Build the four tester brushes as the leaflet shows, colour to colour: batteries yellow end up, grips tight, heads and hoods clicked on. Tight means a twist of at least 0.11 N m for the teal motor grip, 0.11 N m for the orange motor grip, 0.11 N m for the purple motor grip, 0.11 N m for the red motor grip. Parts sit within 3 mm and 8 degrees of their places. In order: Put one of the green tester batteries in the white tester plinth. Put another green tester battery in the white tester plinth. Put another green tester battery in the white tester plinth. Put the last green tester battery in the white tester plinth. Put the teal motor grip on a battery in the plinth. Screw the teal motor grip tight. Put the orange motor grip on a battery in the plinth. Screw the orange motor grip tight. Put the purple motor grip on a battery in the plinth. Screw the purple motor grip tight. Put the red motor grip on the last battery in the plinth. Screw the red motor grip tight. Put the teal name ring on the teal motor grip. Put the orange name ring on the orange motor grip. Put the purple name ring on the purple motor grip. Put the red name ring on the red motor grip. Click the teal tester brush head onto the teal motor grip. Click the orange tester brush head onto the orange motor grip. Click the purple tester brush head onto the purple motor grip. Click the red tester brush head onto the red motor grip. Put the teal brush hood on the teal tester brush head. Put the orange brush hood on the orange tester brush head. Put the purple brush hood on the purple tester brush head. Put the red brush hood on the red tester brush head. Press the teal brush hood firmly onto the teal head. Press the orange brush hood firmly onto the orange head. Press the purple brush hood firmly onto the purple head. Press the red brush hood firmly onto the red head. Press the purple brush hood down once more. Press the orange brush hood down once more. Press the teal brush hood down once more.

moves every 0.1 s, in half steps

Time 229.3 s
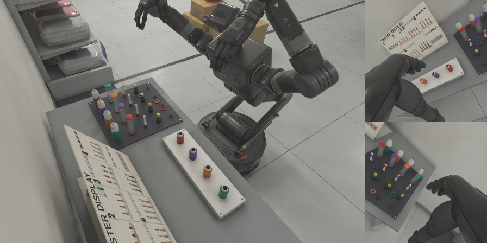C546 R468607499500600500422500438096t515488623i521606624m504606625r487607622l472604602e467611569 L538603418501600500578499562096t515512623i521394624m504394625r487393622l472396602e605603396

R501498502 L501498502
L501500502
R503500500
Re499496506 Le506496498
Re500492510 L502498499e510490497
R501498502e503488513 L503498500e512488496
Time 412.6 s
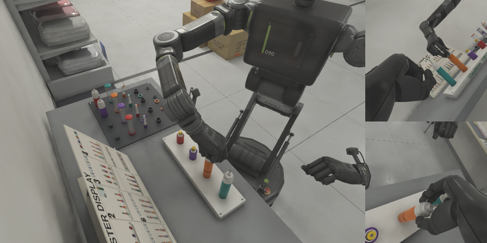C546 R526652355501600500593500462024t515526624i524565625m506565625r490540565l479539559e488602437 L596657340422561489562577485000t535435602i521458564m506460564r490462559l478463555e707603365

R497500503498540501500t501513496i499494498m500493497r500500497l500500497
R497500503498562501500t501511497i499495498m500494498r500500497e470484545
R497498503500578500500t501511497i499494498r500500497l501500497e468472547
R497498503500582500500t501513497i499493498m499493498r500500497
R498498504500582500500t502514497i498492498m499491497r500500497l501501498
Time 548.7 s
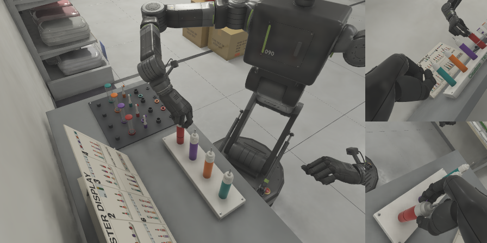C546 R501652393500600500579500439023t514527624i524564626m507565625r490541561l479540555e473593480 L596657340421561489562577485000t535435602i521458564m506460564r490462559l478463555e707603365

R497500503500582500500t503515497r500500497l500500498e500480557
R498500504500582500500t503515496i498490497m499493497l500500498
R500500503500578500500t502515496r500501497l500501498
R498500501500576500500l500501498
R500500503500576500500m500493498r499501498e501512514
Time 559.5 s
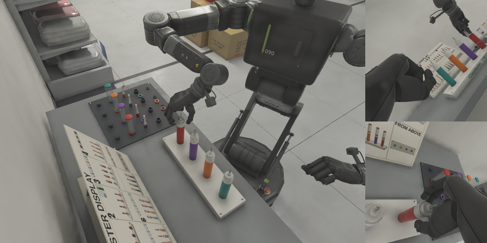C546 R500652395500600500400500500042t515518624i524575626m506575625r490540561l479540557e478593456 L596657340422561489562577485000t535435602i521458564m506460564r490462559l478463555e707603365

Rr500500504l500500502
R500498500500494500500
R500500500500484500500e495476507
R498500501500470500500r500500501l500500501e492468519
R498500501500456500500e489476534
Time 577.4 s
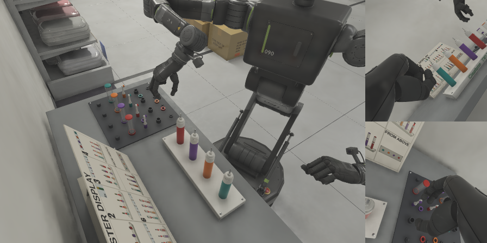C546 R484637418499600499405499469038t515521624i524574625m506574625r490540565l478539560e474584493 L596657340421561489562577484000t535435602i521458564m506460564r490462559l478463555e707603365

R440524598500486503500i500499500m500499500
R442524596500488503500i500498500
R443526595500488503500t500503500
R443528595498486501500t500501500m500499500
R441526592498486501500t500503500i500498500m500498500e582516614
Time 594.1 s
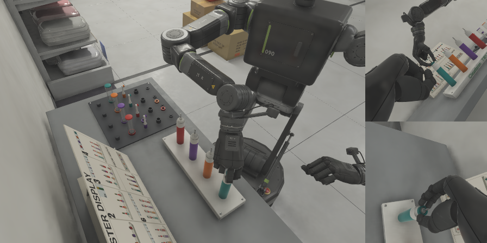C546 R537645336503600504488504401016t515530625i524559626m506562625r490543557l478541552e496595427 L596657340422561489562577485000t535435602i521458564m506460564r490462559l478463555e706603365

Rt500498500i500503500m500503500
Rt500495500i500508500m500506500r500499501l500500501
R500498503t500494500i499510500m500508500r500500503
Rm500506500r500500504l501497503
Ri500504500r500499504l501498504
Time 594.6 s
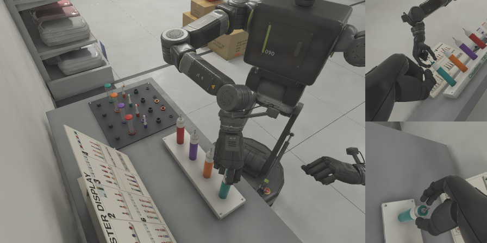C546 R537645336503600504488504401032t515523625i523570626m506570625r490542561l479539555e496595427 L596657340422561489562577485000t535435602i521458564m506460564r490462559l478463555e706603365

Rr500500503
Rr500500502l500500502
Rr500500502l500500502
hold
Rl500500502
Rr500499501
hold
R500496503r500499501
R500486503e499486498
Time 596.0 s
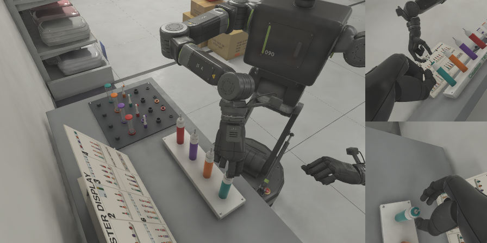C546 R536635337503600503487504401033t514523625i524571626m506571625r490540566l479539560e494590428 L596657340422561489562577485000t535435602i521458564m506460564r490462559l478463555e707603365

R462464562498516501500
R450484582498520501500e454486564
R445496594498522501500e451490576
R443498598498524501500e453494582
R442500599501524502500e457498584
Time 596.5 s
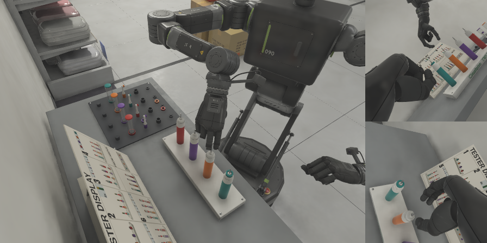C546 R523631358502600500470501405033t514523625i524571626m506571625r490540566l479539560e482586445 L596657340421561489562577484000t535435602i521458564m506460564r490462559l478463555e706603365

R439500599501524502500e462500590
R439500596501524502500e468500591
R439498596500524503500e473498597
R439502596501524502500e479500597
R442494594498524501500
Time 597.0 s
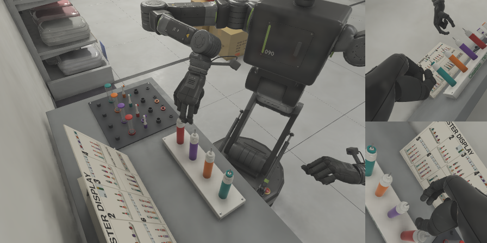C546 R507631382501600499450500413033t514523625i524571626m506571625r490540566l479539560e474586470 L596657340421561489562577484000t535435602i521458564m506460564r490462559l478463555e707602365

R440498598501524502500
R442498599500524503500
R446506598501522502500
R452514596500520500500
R456526595500518500500
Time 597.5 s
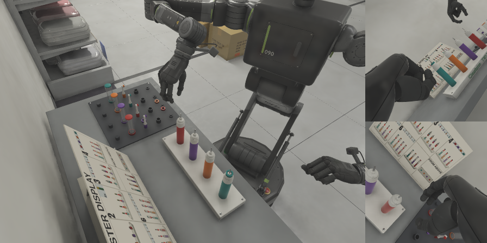C546 R493632408499600499433498426033t514523625i524571626m506571625r490540566l479539560e474588499 L596657340421561489562577484000t535435602i521458564m506460564r490462559l478463555e707603365

R457536597500516500500
R459538598501514502500
R459536598501514502500
R459536598502514499500
R459538598502514499500
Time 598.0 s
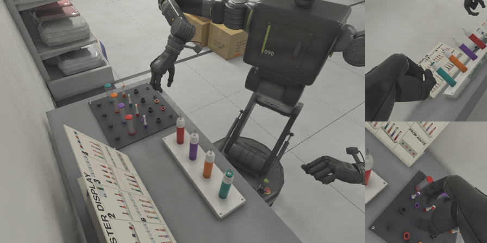C546 R482642434499600499424498435033t514523625i524571626m506571625r490540566l479539560e487589529 L596657341421561489562577484000t535435602i521458564m506460564r490462559l478463555e707603365

R457540597500514500500e576490593
R458542594500514500500e576490580
R463556584500512500500
R470572571500510500500
R480584545
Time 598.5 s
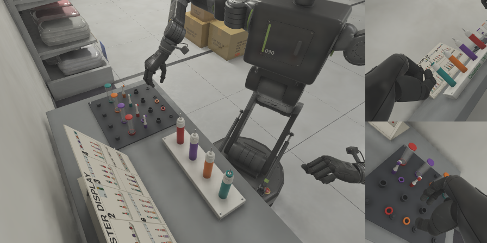C546 R472655457499600499417498444033t514523625i524571626m506571625r490540566l479539560e504586547 L596657341421561489562577484000t535435602i521458564m506460564r490462559l478463555e706603365

R490588519
R497584503
R500574497
R500558497
R499546498
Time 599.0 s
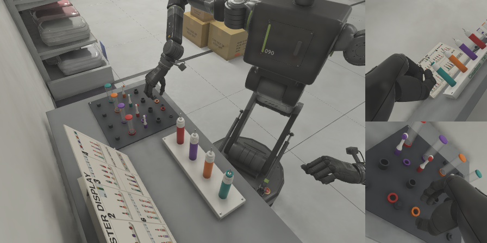C546 R471676460499600499417498445033t514523625i524571626m506571625r490540566l479539560e498588542 L596657341422561489562577484000t535435602i521458564m506460564r490462559l478463555e706603365

R497532497
R497522497
R497510497
hold
hold
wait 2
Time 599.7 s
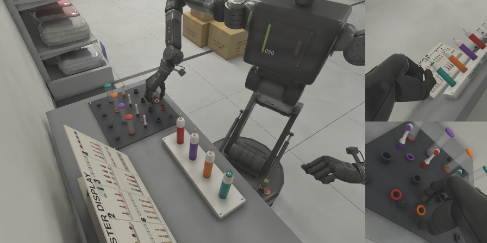C546 R470681460499600499416498445033t514523625i524571626m506571625r490540566l479539560e495589539 L596657341422561489562577484000t535435602i521458564m506460564r490462559l478463555e706602365

R499500496
hold
R499500496
hold
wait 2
R499500498
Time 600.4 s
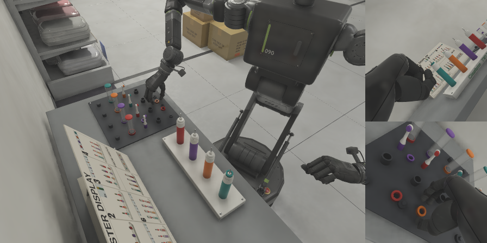C546 R470681459499600499416498445033t514523625i524571626m506571625r490540566l479539560e494589538 L596657341422561489562577484000t535435602i521458564m506460564r490462559l478463555e706602365

R500502500
R500504500
hold
hold
Rt501505500i500496500m500497500
Rt501507500i500494500m500495500
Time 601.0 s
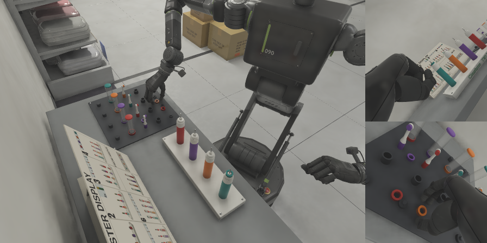C546 R470682459499600499416498445031t515524625i524570626m506570625r490540566l479539560e494589538 L596657341422561489562577484000t535435602i521458564m506460564r490462559l478463555e706602365

Rt500507500i500494500m500495500
Rt500506500i500494500m500495500
Rt500505500i500494500m500495500
Rt500506500i500494500m500495500
Rt500501500m500495500
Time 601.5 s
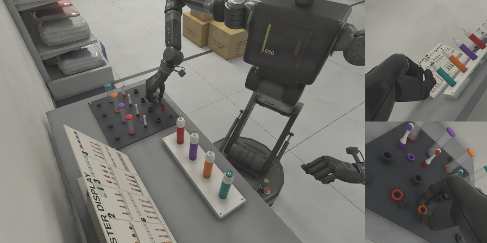C546 R470682459499600499416498445015t515532625i524561626m506563626r490540566l479539560e494589538 L596657341422561489562577484000t535435602i521458564m506460564r490462559l478463555e706602365

Rt500505498i499497499m500499499
Rt501510497i499497498m500498498r500500497l500500498
Rt501510497l501500497
Rt501510498i499495499m500496499r500500497
Rt501508498m500495499r500500497l501501497
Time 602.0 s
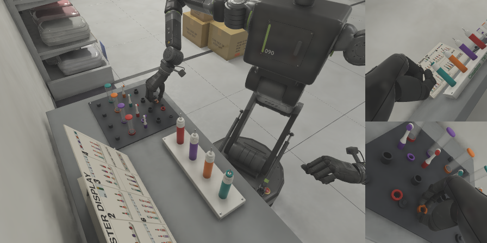C546 R470682459499600499416498445013t515534625i524561626m506563625r490540563l479539557e494589538 L596657341422561489562577484000t535435602i521458564m506460564r490462559l478463555e706602365

R500496497r500500497
R502494499
R502490499i499495498r500501498l500500498e508504509
R500488500
R499484498t500504499r500501498l500501498
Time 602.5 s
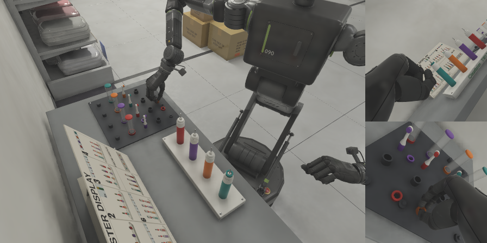C546 R471680459499600499417498445004t516538623i523555624m506560625r490541559l479540554e495589540 L596657341422561489562577484000t535435602i521458564m506460564r490462559l478463555e706603365

R499482498i500499500
R499484498r499501499l500501499
R499486498
R499488498
R499490498
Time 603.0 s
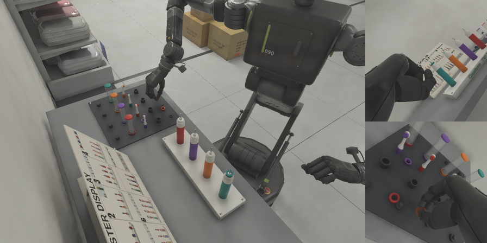C546 R471676459499600499416498445004t515539624i523555624m506560625r490542558l479541552e497588542 L596657341422561489562577484000t535435602i521458564m506460564r490462559l478463555e707602365

R499492498
R499496498
hold
hold
R499504498
R499508498
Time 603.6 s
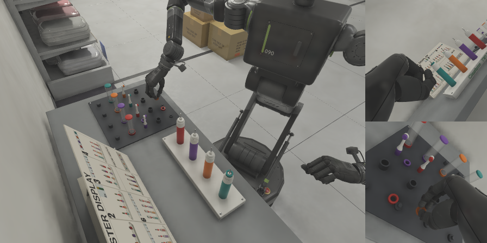C546 R471675459499600499416498445004t515539624i523555624m506560625r490542558l479541552e498588542 L596657341421561489562577484000t535435602i521458564m506460564r490462559l478463555e707603365

R499510498
R499510498
R499512498
R502512499
R502512499
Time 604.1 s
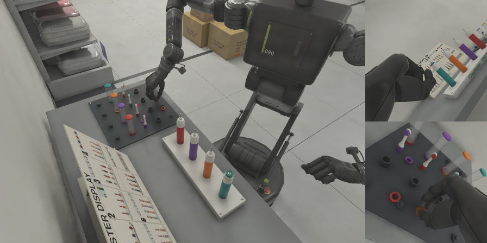C546 R471679459499600499416498445004t515539624i523555624m506560625r490542558l479541552e496589540 L596657341422561489562577484000t535435602i521458564m506460564r490462559l478463555e707603365

R500510497
R499508498
hold
R500502500t500499499i500503500m500501499r500500501l500500501
Rt500491501i501510501m500506500r500499504l500500503
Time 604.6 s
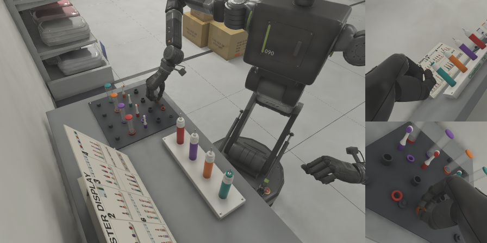C546 R471680459499600499416498445004t515539623i523555624m506560625r490542558l478541553e495589539 L596657341422561489562577484000t535435602i521458564m506460564r490462559l478463555e707603365

R499500498t500485501i500514501m500510500r501497505l501497504
Ri500512501m500509501r500499506l501498505
Rl500499504
Ri500502500r500501503
hold
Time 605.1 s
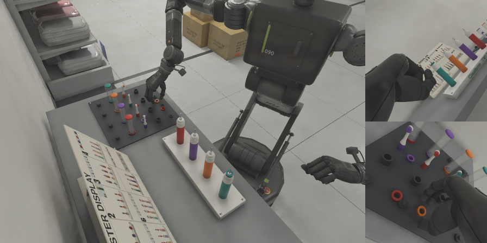C546 R471681459499600499416498445032t515524624i524570626m507570625r490540566l478539559e495589539 L596657341422561489562577484000t535435602i521458564m506460564r490462559l478463555e707603365

Rr500500501
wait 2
R499502498
R497504500
R497506500
R499506498
R499504498
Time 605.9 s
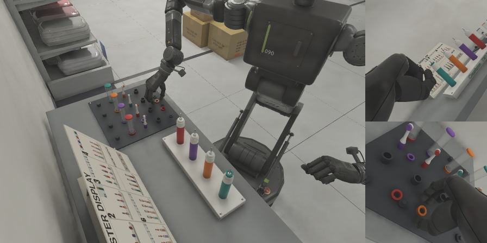C546 R470682459499600499416498445032t515524624i524570626m507571625r490540566l478539559e494589539 L596657341422561489562577484000t535435602i521458564m506460564r490462559l478463555e707603365

R499502498
R500502500
hold
Rt500499500
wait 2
R499502498
R499504498t500501501i500497500m500497500
Rt500504500i500495500m500495500
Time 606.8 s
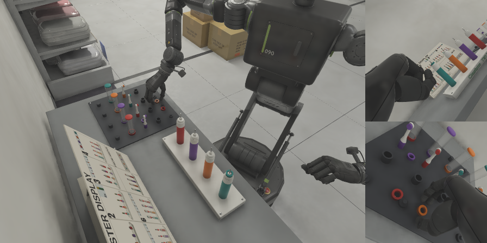C546 R470682459499600499416498445031t515524624i524569626m506570625r490540566l478539559e494589538 L596657341421561489562577484000t535435602i521458564m506460564r490462559l478463555e707603365

Ri500495500m500495500
Rt500505500i500494500m500495500
Ri500494500m500495500
Rt500505500i500494500m500495500
Rt501507500i500494500m500494500
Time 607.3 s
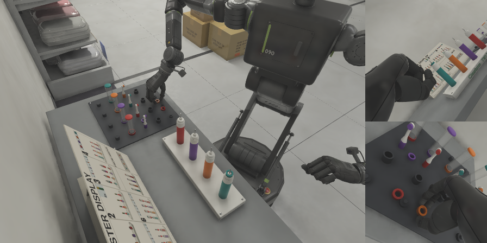C546 R471682459499600499417499445020t514526625i524560626m506561626r490540566l478539559e494589538 L596657341421561489562577484000t535435602i521458564m506460564r490462559l478463555e706603365

Ri500494500m500494500
Rt501509500i500494500m500494500
Rt501506499m500498500
R496506501501502502500t501510497i499497498m500498498r500500499
Rt501513496i499497498m499496497r500500497l501500497
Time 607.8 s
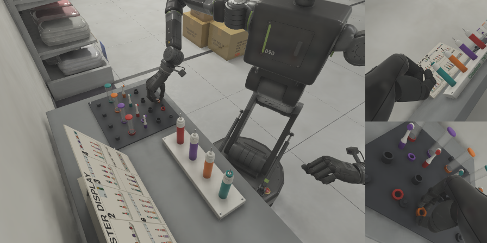C546 R471682459499600499416499445015t515527626i524555626m507557626r490540566l478539559e494589538 L596657341421561489562577484000t535435602i521458564m506460564r490462559l478463555e706603365

R497506500
Rr500500497
Rr500500497l500500498
hold
Rr500500497l500501498
hold
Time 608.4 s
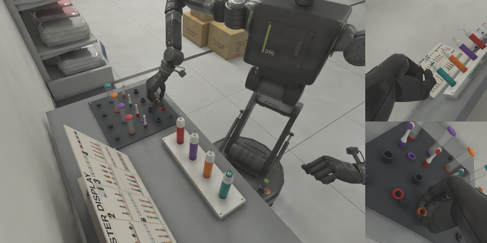C546 R471682459499600499416499446013t514528625i524556626m506557625r490540560l479540554e494589538 L596657341421561489562577484000t535435602i521458564m506460564r490462559l478463555e706603365

R496502498
R496498498i499495499r500501498l500501498
R496494498
R499488498
R499484498i498495498r500501499
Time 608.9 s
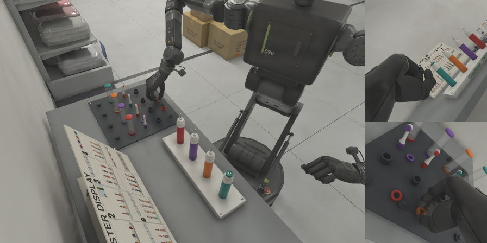C546 R470680459499600499416498446009t515532624i524554626m506557625r490541558l478541552e495589539 L596657341422561489562577484000t535435602i521458564m506460564r490462559l478463555e707602365

R499482498
R499482498t500504500i499498499r500501500
R499484498r500500501l500500501
R499488498t500504499
R499490498m500497499r500500501l500500502
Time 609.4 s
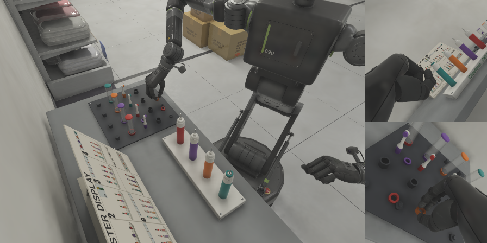C546 R470677459499600499416498446009t514532625i523554626m506557625r490542558l478541553e496588541 L596657341422561489562577484000t535435602i521458564m506460564r490462559l478463555e707602365

R499494498
R499496498
Rt501505499i500498499r500500501
Rt501504499
Rt500499501i501499501m501499501r500498507l501498506
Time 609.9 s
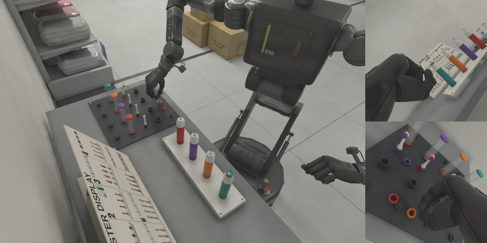C546 R470676459498600499416498446000t515538623i523552624m506554624r490542560l478541554e497588541 L596657341422561489562577484000t535435602i521458564m506460564r490462559l478463555e707602365

Rt500501501i501499501m501497501
hold
Rm500497500l500500501
Rt500494502i501510503m499495496
Rt499477503i501528504m498488481
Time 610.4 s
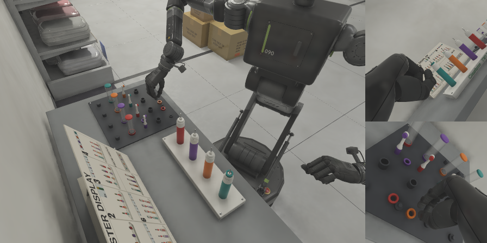C546 R470676459498600499416498446004t515534625i525558628m506547622r490540566l479539560e497588541 L596657341421561489562577484000t535435602i521458564m506460564r490462559l478463555e707603365

Rt500464502i497539502m499489463
Rt501463498i492539496m500498458
Rt501473496i494525496m501505471
Rt500484496i494516495
Rm501502497
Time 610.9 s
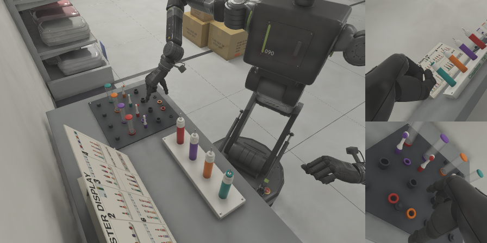C546 R470676459499600499416498446067t515490623i517601625m506543574r490540566l479539560e497588541 L596657341421561489562577484000t535435602i521458564m506460564r490462559l478463555e707603365

hold
hold
R502500499t500507501i500497500
R506502498t500509503m500500499r500500499l500500499
R507502496t500506501i500501500m499500500r499500500
R507502496t500508500i500499499m499500500
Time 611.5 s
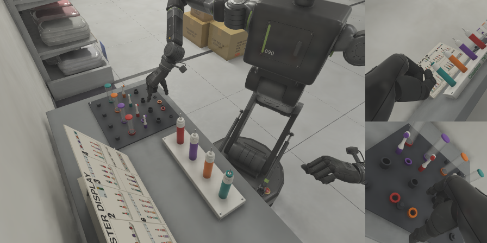C546 R471676459498600499416498446060t515495625i516595627m506544574r490540565l479539559e497588541 L596657341422561489562577484000t535435602i521458564m506460564r490462559l478463555e707603365

R509502495500500497500t500509499i500495498m500500501r500500501
R509502495m501500500l500500501
R506502495t500504497i500496497
R505502496t500507491i499494489
Rt500511483i500489482
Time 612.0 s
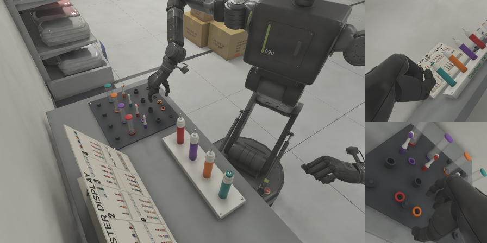C546 R474677458500600499416499446039t516510619i515584619m507544574r490540566l479539560e496588540 L596657341422561489562577484000t535435602i521458564m506460564r490462559l478463555e707603365

Rt501509485i501490485
Rt501509491i502490493
Rt500501500i500500501
Rt500504499i501497499m500500498r500501498l500500498
Rt500504499i500496499m499500500r500501500l500500499
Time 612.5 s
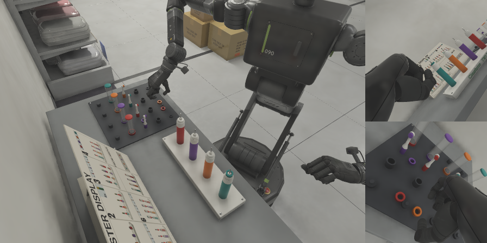C546 R474677458500600499416499446026t516518608i516575609m507544574r490540566l479539560e496588540 L596657341422561489562577484000t535435602i521458564m506460564r490462559l478463555e707603365

Rt500501498m500500501
Rt500500499i499500500m500500501r500500501l500500501
Rt500501499i500498499m500500499r500500499l501500500
R499502498t500503500i500499500m499500500r500499500
R499506498t500501500i500499500m500500501
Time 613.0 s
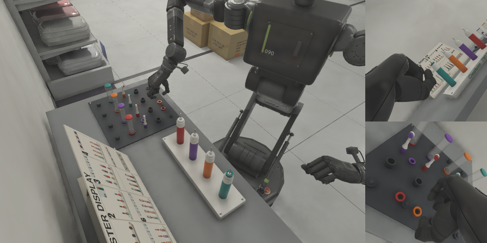C546 R473677458500600499416499446020t516522606i517570607m506544574r490540566l479539559e496589540 L596657341421561489562577484000t535435602i521458564m506460564r490462559l478463555e707603365

R499508498t500502500i500497500m500500499r500500499
R499510498t500501500i500499500m501500500r500501500l500500501
R499512498r500501500
R499514498t501503500i501497500m500500499r500500499l500500499
R497512497i500498500m500500501r500499500l499500500
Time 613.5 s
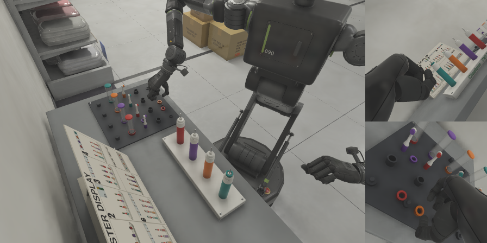C546 R473680458500600499416499446017t516524606i517568607m507543574r490541566l479539559e494589538 L596657341422561489562577484000t535435602i521458564m506460564r490462559l478463555e707603365

R497510497t500502500m499500500l500500499
R499510498m500500501r500500501l500500501
R500508500i500499500
R502506499t501503499i501497499m500500498r500501498l500500499
Rt501500500i500500501m500501500r499500500l501500500
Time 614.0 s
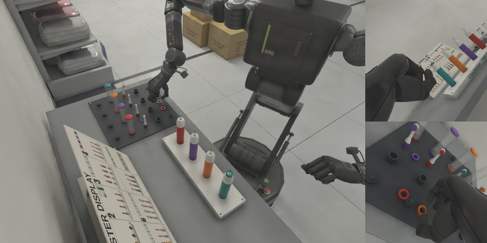C546 R473683458500600499416499446013t517527606i518566607m506543574r490540566l479539559e493590537 L596657341422561489562577484000t535435602i521458564m506460564r490462559l478463555e707603365

R499500498t501501501i500501501m500500501r500500501
Rt500500501r500500501l500500501
hold
R499500498t499497500i499503500
hold
R498502501
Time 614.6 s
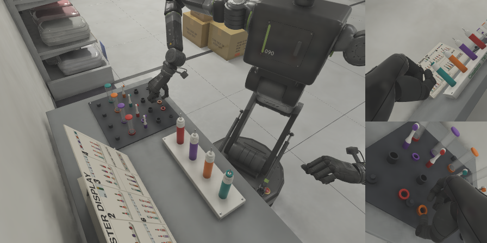C546 R473683458500600499416499446016t517525607i517569608m506543574r490540566l479539560e493590537 L596657341422561489562577484000t535435602i521458564m506460564r490462559l478463555e707603365

R498504501t500499500
R498506501
R499506498
R499506498
R500504497
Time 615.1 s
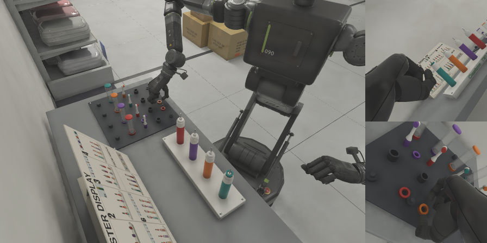C546 R473685458500600499416499446017t517525607i517569608m506543574r490540566l479539560e492590536 L596657341422561489562577484000t535435602i521458564m506460564r490462559l478463555e707603365

R502504499
R500504500
R499506498
R499506498
R499504498
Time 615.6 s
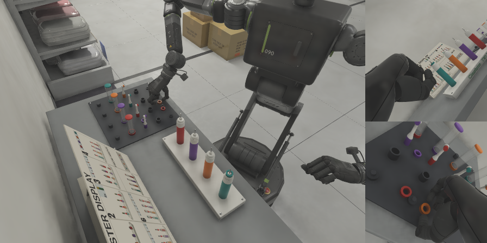C546 R473686458500600499416499446017t517524607i517569608m506543574r490540566l479539560e491590535 L596657341422561489562577484000t535435602i521458564m506460564r490462559l478463555e707603365

R500504500
hold
hold
R499500498
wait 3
Rt501505500i501495500
hold
